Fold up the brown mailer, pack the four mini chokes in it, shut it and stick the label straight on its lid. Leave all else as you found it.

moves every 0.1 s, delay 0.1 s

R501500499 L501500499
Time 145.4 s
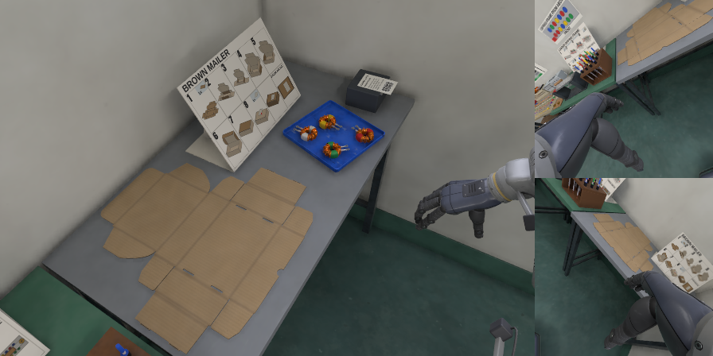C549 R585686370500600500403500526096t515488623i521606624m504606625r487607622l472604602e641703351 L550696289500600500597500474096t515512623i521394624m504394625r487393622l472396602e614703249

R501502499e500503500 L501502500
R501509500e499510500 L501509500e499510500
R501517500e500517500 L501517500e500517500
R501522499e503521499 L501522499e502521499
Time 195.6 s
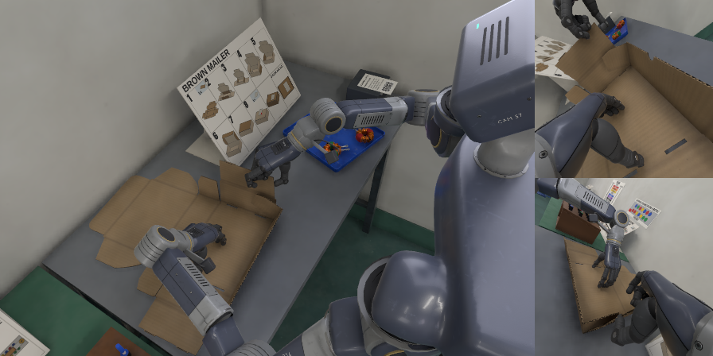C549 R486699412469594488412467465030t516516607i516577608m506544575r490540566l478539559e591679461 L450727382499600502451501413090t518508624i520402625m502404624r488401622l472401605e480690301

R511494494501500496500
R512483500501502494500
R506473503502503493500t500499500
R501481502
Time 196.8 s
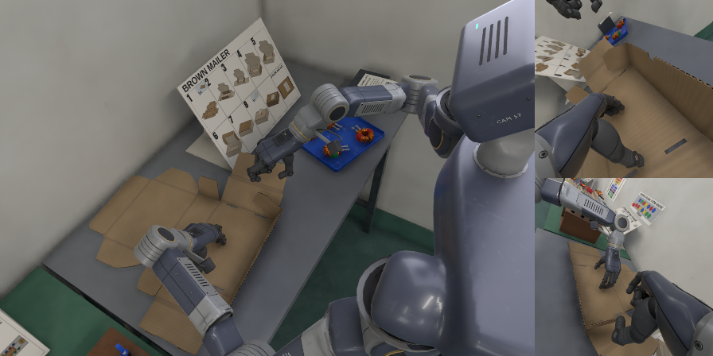C549 R490690412477597492409476466029t516517607i516577608m506543574r490540566l478539559e587672465 L450727382499600502450501413090t518508624i520402625m502404624r488401622l472401605e480690301

Rt500482516i503522516m498528544
Rt497476512i505522510m499552544
Rt499481506i506515503m500553528
Rt500489500i505506500m502538508
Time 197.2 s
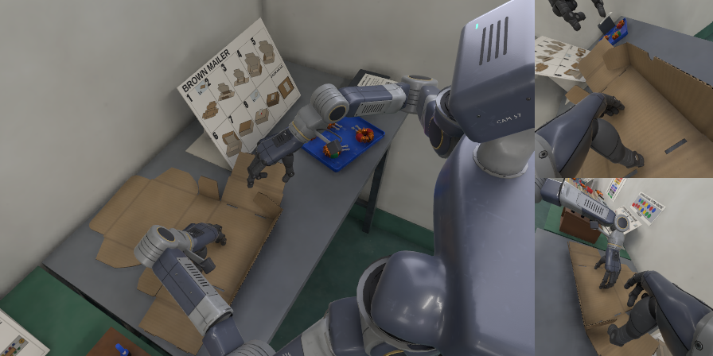C549 R490690412477597492409476466080t515495624i519602625m504579622r490540566l478539559e587672465 L450727382499600502450501413090t518508624i520402625m502404624r488401622l472401605e480690301

Rt500495499m502518500
hold
R498500500500499499500t499507501i501496501m501495500 L502511497498501499500
R490502497502494497500i500495501m500494500 L502494495498498499500
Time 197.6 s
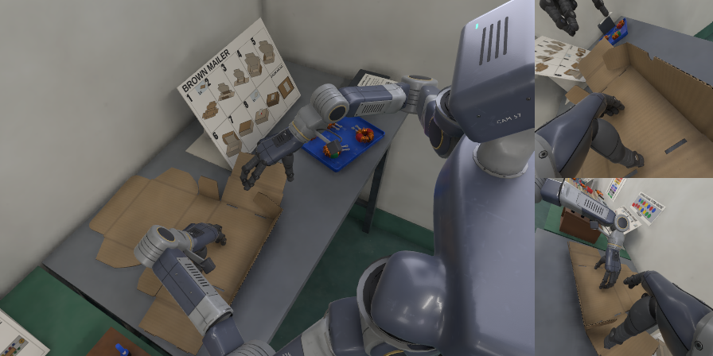C549 R490690412477597492409476466096t515488623i523606624m506606625r490540566l478539559e587671465 L450727382499600502451501413090t518508624i520402625m502404624r488401622l472401605e480690301

R482503494504487494500i500495501m500494500 L501473493498495499500
R479501493504485494500t500505501m500499500e464479506 L498455494500493500500i500499500
R480500492504485494500t500500501i500498500m500499500 L498451492500492500500
R508498500499504502500t500499500e508506498 L503512500500502500500
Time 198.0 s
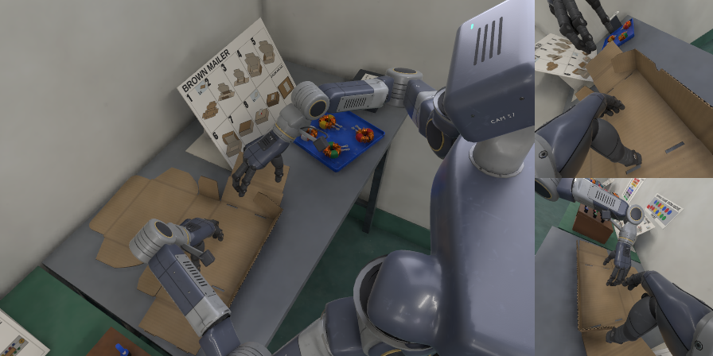C549 R482692410487599494415485449088t515497625i523600626m507599625r490540566l478539559e572663467 L450714380500600501458501409088t515504624i521402626m504402625r488401622l472401605e478687299

hold
hold
hold
hold
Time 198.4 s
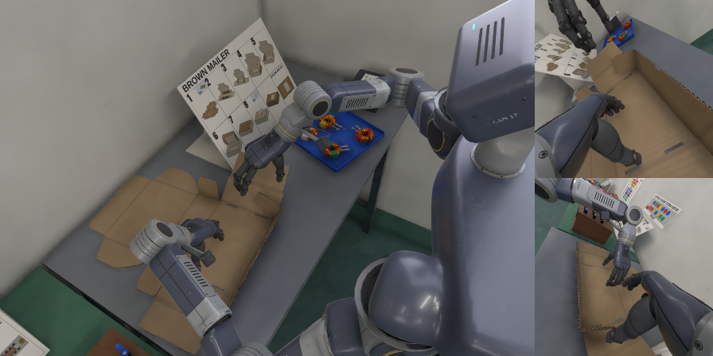C549 R485691411483598493413482454089t515495624i523598626m507599625r490540566l478539559e579667467 L450719381500600500456500410088t515504624i521401625m504402625r488401622l472401605e479689300

R482505495504487494500 L503470484501491500500
R467508491507475490500 L507442468503482500500
R466507487506476491500 L510459459505481499500
R473508487504481494500 L515489456506483499500e532524467
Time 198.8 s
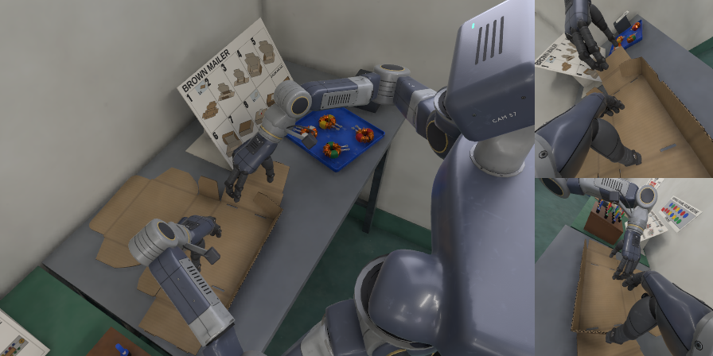C549 R476693408494600497425494434089t515495624i523598625m507599625r490540566l478539559e560661464 L452704372499600504471503404088t515504624i521401625m504402625r488401622l472401605e483692291

R476512487503483497500 L519502456506484499500
R476518487502484498500 L520504457506485499500
R478530486501485499500 L519505458506485499500
R481541486500487500500e475514479 L518506459506485499500
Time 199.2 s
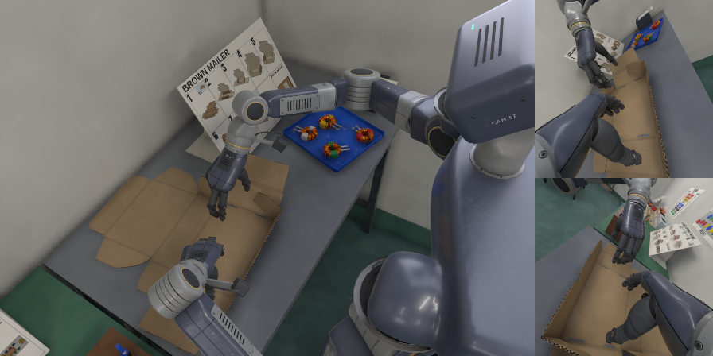C549 R465700402501600500444500417089t515495624i523598625m507599625r490540566l478539559e545662455 L461705354498599514495514401088t515504624i521401625m504402625r488401622l472401605e506706282

R488547491500492501500e487518484 L518506459506485499500
R495546496e497521488 L519505459506485499500
R500537499 L521504459506485499500
R502526501 L520503462505486499500
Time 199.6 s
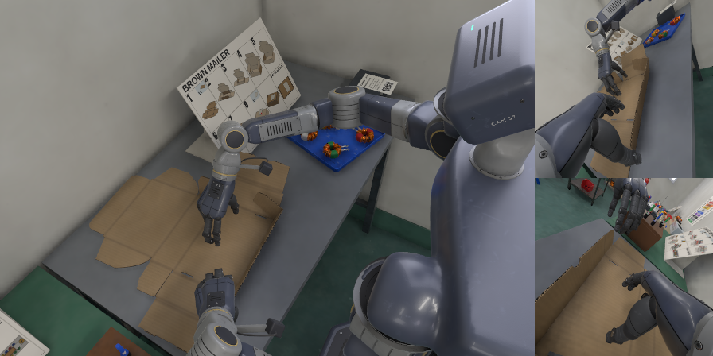C549 R460720398501600500453500412089t515495624i523598625m507599625r490540566l478539559e542670449 L469707336494597523519524405088t515504624i521401625m504402625r488401622l472401605e532715293

R502519501 L513503477502491499500
R501515501
R500514500
R501517500501500499500
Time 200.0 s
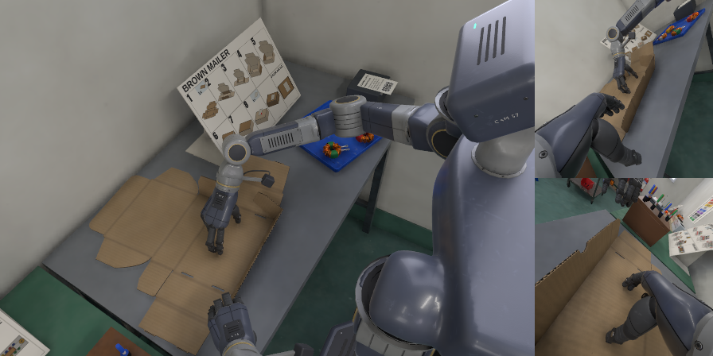C549 R460727398499600499453499412089t515494624i523598625m507598624r490540566l478539559e543673448 L474708328491596526530527408088t515504624i521401626m504402625r488401622l472401605e538715300

R501518501t500502501 L500500500500500500500
Rt500504501m499503502
Rm498504502 L498501501
Rt499505501
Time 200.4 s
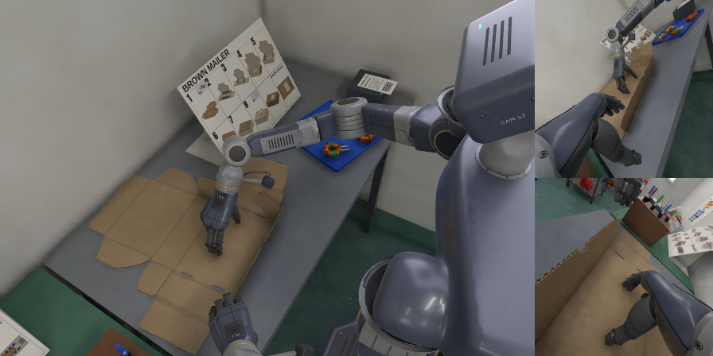C549 R460727398499600499453499412090t515492624i523598626m507596624r490540566l478539559e542673447 L474707328491596526530527408088t515504624i521401626m504402625r488401622l472401605e538715300

Rt499506501m498505503
hold
Rt499507501i501501500m498506503
Rt499507501
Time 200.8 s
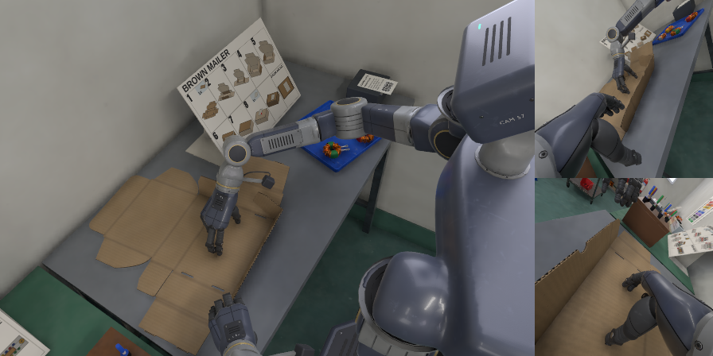C549 R460727398498600499453498412090t515493624i523598626m507596624r490540566l478539559e542674447 L474708328491596526530527408088t515504624i521401626m504402625r488401622l472401605e538716300

R502518502t499508501m497507503 L497501501
Ri500499500 L496501501
Rt499508501m497507502 L496501501
Rm497507502
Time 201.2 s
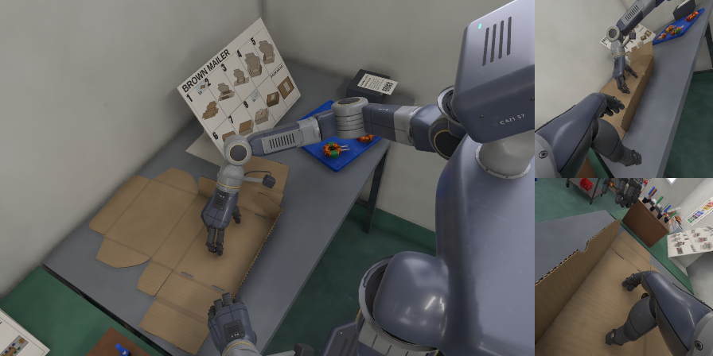C549 R460727398498600499453498412089t515494624i524598626m507597625r490540566l478539559e543674448 L474708328491596526530527408088t515504624i521401626m504402625r488401622l472401605e537716299

Rt500508502
Rt500509502m497507502
Rm497508502
Lt500501500m500504500
Rm497508501 Lt500503500i498497500m500519495r500514500l501505502
Rm497508501 Lt500506499i496495499m500544479r500540488l503529504
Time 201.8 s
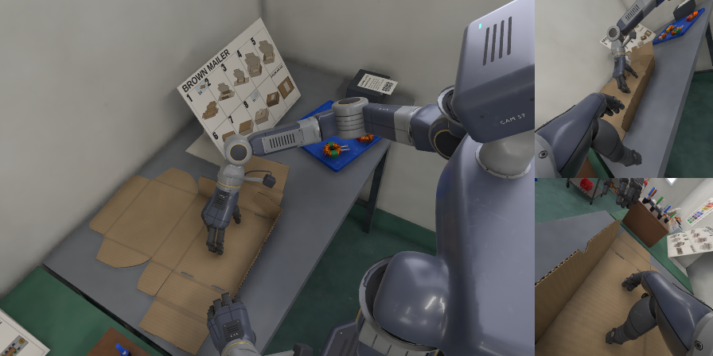C549 R460727398498600499453498412088t515494624i524598626m506598626r490540566l478539559e543674448 L473708328491596526529527408086t515506624i520400626m504408624r488404622l472402606e537716299

Rt500509502 Lt500506499i495494498m501546460r502554464l507554489
Lt500505499m502532458r503542449l507554460
Rm497509501 Lm502513474r502519458l504531454
Rt500509501 Lr501504479l500506468
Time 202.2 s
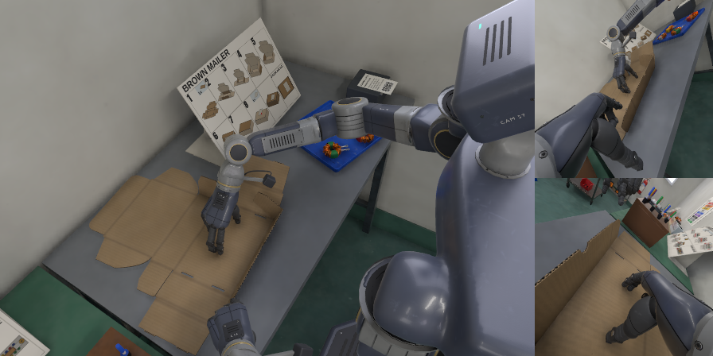C549 R460727398498600499453498412088t515495625i524598626m506598626r490540566l478539559e543674448 L473708328491596526530527408071t515512623i516397625m506455580r490460573l479463573e537716299

Lm500502494l500498487
Rm497509500 Lt500498501i499503501r500500497l500499495
L497510500t500490502i499511501
Rt500509501 L496521499t500489501m500500499
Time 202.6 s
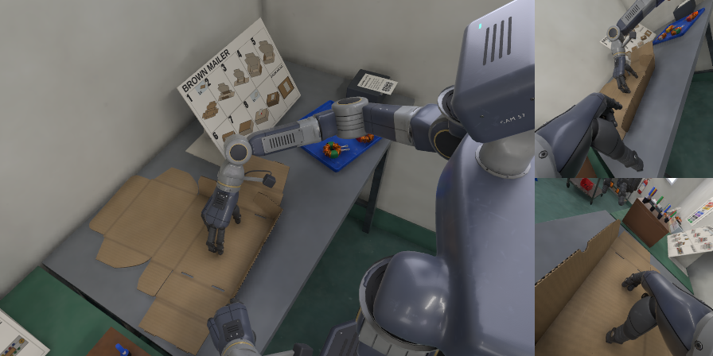C549 R461727398498600499453498412088t515495624i524598626m506598625r490540566l478539559e543674448 L473709328491596526529527408066t515510624i515401626m506457574r490460566l478461560e538716301

L496526499t500490501i500506500
L496526501t501486502i501509501m500500498r500500499l501500498
L491521503t500501499i500500499m501500500r500500501l501500500
L485514505t500501499i500502500r500500501
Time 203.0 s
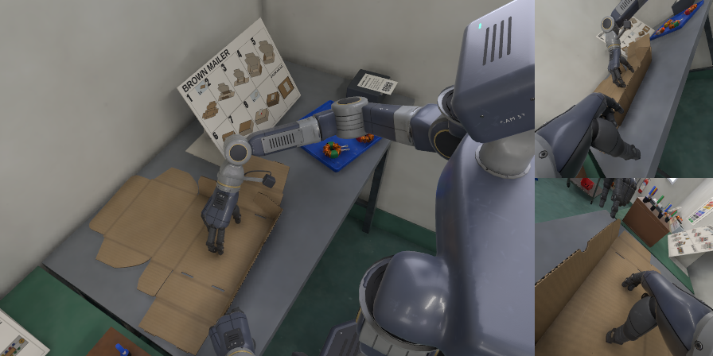C549 R461727399498600499453499412088t515495624i524598626m506599625r490540566l478539559e542674448 L471719329491596526530528409046t515496626i515412626m506457573r490460565l479461559e542715307

L482504510498496499500t500487501i501518499m500500499r500499499l500500499
L480494515496490499500t500499499i500498500m499500500r500499500l499500500
L482488522494487498500t500491500i500508500m500500499r500500499l500500499
Rt500510502 L486487528494486497500t501483498i501514498m500500497r500500497l500499498
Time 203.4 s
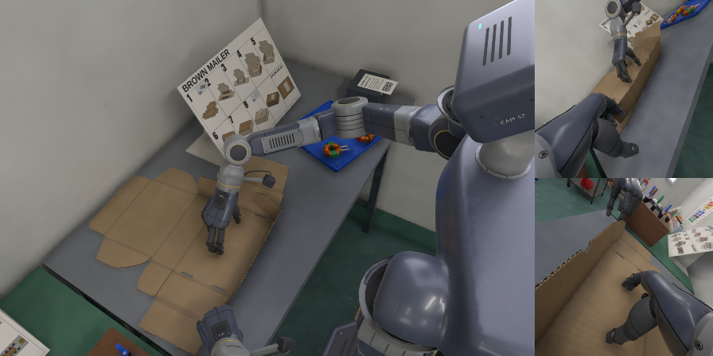C549 R461727399498600499453499412088t515495624i524598626m506599625r490540566l478539559e543674448 L464718335491598519541521411041t515493625i515417626m506457573r490459566l478461559e538716301

Rm496509502 L494489532495486498500t500505499i500490499m500500501r500500501l501500501
L501494533495487498500i500480499e489500491
L507497532495487497500i499472498r500500502l500500502e489500492
Rm497509501 L511498529495487496500i500482497e490499496
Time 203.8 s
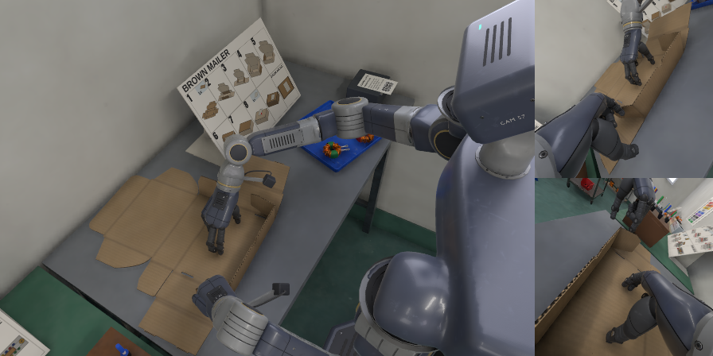C549 R461727399498600499453498412088t515495625i524598626m506598625r490540566l478539559e543674448 L464714348493599509559512420048t515496625i515408626m506457574r490459566l479461560e533716296

L516499526496488496500e493499500
L519502523496488496500e494500501
L514502515497492498500i501500500e495500501
L504501506499497499500i501503501e498500500
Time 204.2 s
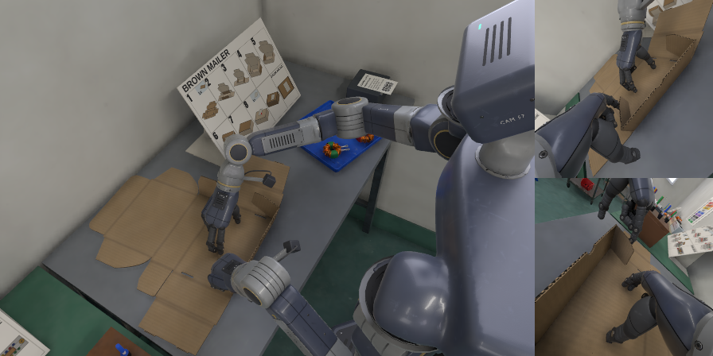C549 R461727399498600499453498412088t515496625i524598626m506599625r490540566l478539559e543674448 L471714358496600503572505431056t515498624i515398623m506457574r490459566l478461560e530715296

Li501505501
Rt501509501 Li500506501
Li500506501
Li500506501
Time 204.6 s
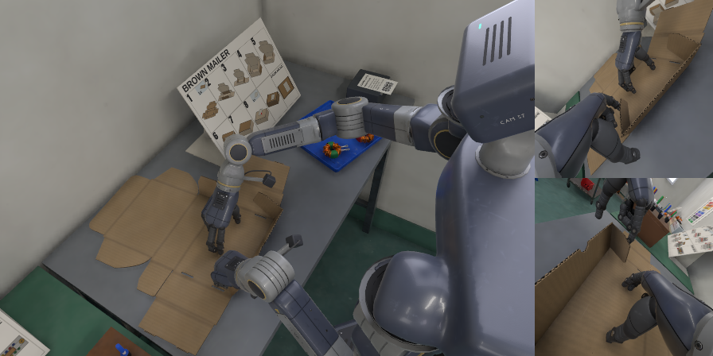C549 R461727399498600499453498412088t515496624i524598626m506599625r490540566l478539559e543674448 L471714358497600503572504431053t515498624i515404624m506457574r490459566l478461560e530715296

Li500505501
Li500504501
L498502500i500503501
L498503499
